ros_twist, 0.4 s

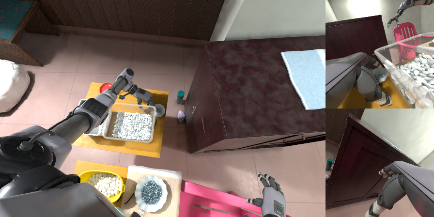R 373 -315 221, 23 7 -97, 97 9 24, 96, tips 15 -12 123, 26 105 124, 5 106 125, -16 106 122, -40 102 103. L 414 310 42, -19 -46 -87, -46 82 -34, 56, tips 15 1 125, 25 -96 126, 5 -43 74, -11 -40 66, -27 -38 60. Base. Head 38 69. Camera 204 35 905, 28 22 -93, 62 -79 0

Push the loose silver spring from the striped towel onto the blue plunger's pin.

right_twist: {linear: {x: 0.000, y: 0.000, z: 0.000}, angular: {x: 0.00, y: 0.00, z: 0.00}}
right_gripper: {position: 0.096}
right_thumb: {thumb_x: 0.000, thumb_y: 0.000, thumb_z: 0.000}
right_index: {index_x: 0.000, index_y: 0.000, index_z: 0.000}
right_middle: {middle_x: 0.000, middle_y: 0.000, middle_z: 0.000}
right_ring: {ring_x: 0.000, ring_y: 0.000, ring_z: 0.000}
right_little: {little_x: 0.000, little_y: 0.000, little_z: 0.000}
left_twist: {linear: {x: 0.003, y: 0.043, z: 0.021}, angular: {x: 0.33, y: 0.13, z: 0.17}}
left_gripper: {position: 0.034}
left_thumb: {thumb_x: 0.001, thumb_y: -0.031, thumb_z: -0.038}
left_index: {index_x: -0.003, index_y: 0.032, index_z: -0.029}
left_middle: {middle_x: 0.000, middle_y: 0.000, middle_z: 0.000}
left_ring: {ring_x: 0.000, ring_y: 0.000, ring_z: 0.000}
left_little: {little_x: 0.000, little_y: 0.000, little_z: 0.000}
cmd_vel: {linear: {x: 0.000, y: 0.000}, angular: {z: 0.000}}
head: {pan: 0.00, tilt: 0.00}
